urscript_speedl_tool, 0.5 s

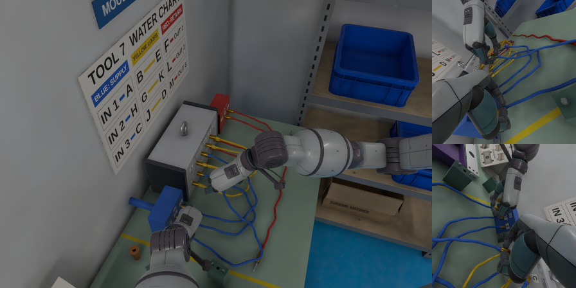R 9 856 614, -18 89 42, -92 0 -40, 1, tips 25 41 133, 27 70 135, 9 56 79. L -100 918 480, -21 96 18, -32 11 -94, 0, tips 24 -40 133, 28 -67 136, 9 -54 92. Base. Camera 961, 0 73 68, 100 0 0

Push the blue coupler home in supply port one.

speedl(in_tool([0.000, 0.000, 0.000, 0.00, 0.00, 0.00]), a=5) # right
rq_move(255) # right
set_thumb([0.000, 0.000, 0.000]) # right
set_index([0.000, 0.000, 0.000]) # right
set_middle([0.000, 0.000, 0.000]) # right
speedl(in_tool([-0.009, -0.001, 0.004, 0.00, 0.00, 0.00]), a=5) # left
rq_move(255) # left
set_thumb([0.002, -0.012, -0.005]) # left
set_index([0.003, 0.011, -0.006]) # left
set_middle([0.000, 0.000, -0.012]) # left
set_base([0.000, 0.000, 0.000])
